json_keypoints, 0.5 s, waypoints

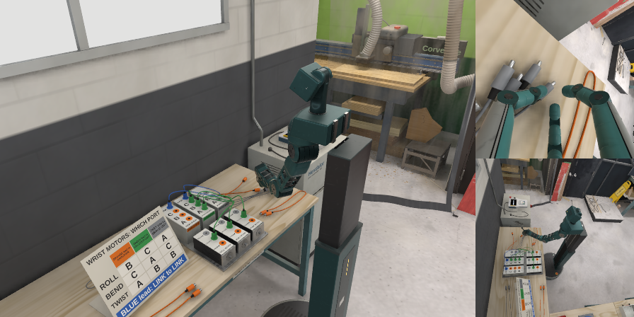R 441 -371 33, -33 -59 -74, -94 11 33, 28, tips 0 -23 152, 19 11 152, -19 11 152. Base. Camera -559 1183 1252, 56 -67 -48, -78 -63 -2
{"arm": {"points": [480.7, -300.3, 121.7, 464.2, -373.2, 24.7, 418.8, -368.0, 40.6], "thumb": [0.0, -22.7, 152.3], "index": [19.3, 11.2, 152.3], "middle": [-19.4, 11.2, 152.5]}, "base": [0.0, 0.0, 0.000]}

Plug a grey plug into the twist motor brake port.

{"arm": {"points": [472.5, -295.8, 120.6, 455.8, -368.6, 23.6, 410.4, -363.3, 39.6], "thumb": [0.0, -22.9, 152.3], "index": [19.4, 11.2, 152.3], "middle": [-19.3, 11.7, 152.5]}, "base": [-0.2, 0.0, 0.000]}
